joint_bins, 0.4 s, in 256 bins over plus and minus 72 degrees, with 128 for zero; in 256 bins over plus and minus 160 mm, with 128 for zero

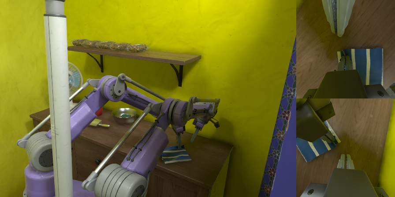R joints 2 63 103 18 89 -101, 686 -129 846, -4 31 -95, 99 14 0, 6. L joints -20 52 118 2 77 -25, 618 -77 821, 11 -11 -99, -70 -71 0, 3. Torso joints 327. Camera -427 -512 1508, 80 50 -34, 53 -85 2

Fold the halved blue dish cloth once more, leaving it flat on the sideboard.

128 128 128 128 128 128 25 128 117 132 132 120 126 12 128
